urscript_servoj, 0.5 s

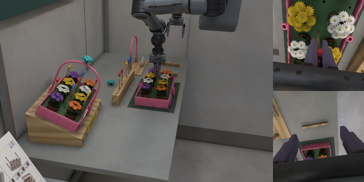R joints 89 104 -102 133 -80 -9 28, 240 -460 282, 0 0 -100, -100 -1 0, 93. L joints 83 -9 -121 94 -62 -8 103, 303 -70 141, -2 2 -100, 100 0 -2, 11. Torso joints 633. Base. Camera 92 1612 834, 18 -88 -43, -98 -21 3
servoj([1.5505, 1.8100, -1.7783, 2.3214, -1.4006, -0.1520, 0.4923]) # right
rq_move(2) # right
servoj([1.4406, -0.1642, -2.1034, 1.6359, -1.0869, -0.1330, 1.8005]) # left
rq_move(224) # left
set_torso([0.633])
set_base([0.000, 0.000, 0.0000])

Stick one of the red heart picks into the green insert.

servoj([1.4320, -0.1651, -2.1109, 1.6253, -1.0810, -0.1366, 1.7915]) # left
rq_move(173) # left
